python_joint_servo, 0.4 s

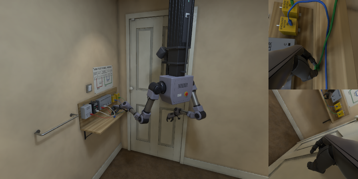R joints -35 1 121 28 -43 -70, 300 -230 677, 38 -19 -90, 63 77 11, 15, tips 14 25 124, 22 67 126, 5 43 74, -11 40 66, -27 38 59. L joints 9 12 90 -36 -53 0, 551 475 839, 11 74 -67, -99 1 -15, 2, tips 14 -33 124, 21 -58 125, 5 -44 72, -11 -40 63, -27 -37 57. Torso joints 566. Base. Camera -990 1017 1532, 85 -47 -24, -49 -87 0
right.servo_j([-0.617, 0.021, 2.114, 0.487, -0.744, -1.224])
right.gripper.move(0.015)
right.move_thumb(0.014, 0.025, 0.124)
right.move_index(0.022, 0.067, 0.126)
right.move_middle(0.005, 0.043, 0.074)
right.move_ring(-0.011, 0.040, 0.066)
right.move_little(-0.027, 0.038, 0.059)
left.servo_j([0.157, 0.206, 1.569, -0.622, -0.920, -0.005])
left.gripper.move(0.002)
left.move_thumb(0.014, -0.033, 0.124)
left.move_index(0.021, -0.058, 0.125)
left.move_middle(0.005, -0.044, 0.072)
left.move_ring(-0.011, -0.040, 0.063)
left.move_little(-0.027, -0.037, 0.057)
torso.move(0.566)
base.move(0.000, 0.000, 0.000)

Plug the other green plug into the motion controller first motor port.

right.move_index(0.023, 0.068, 0.126)
left.gripper.move(0.000)
left.move_thumb(0.017, -0.048, 0.119)
left.move_index(0.020, -0.044, 0.120)
left.move_middle(0.005, -0.044, 0.067)
left.move_ring(-0.011, -0.040, 0.058)
left.move_little(-0.027, -0.037, 0.055)
